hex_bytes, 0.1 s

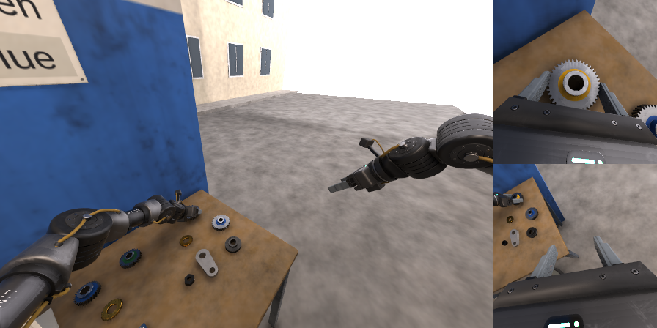R 312 335 442, -37 77 52, 82 0 58, 70. L -292 645 618, 2 72 69, 100 0 -3, 90. Base. Head -11 30. Camera 1449, 0 50 87, 100 0 0

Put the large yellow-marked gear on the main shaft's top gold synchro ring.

8008008008008008005E083085172C7C680582D5AC800800800800800
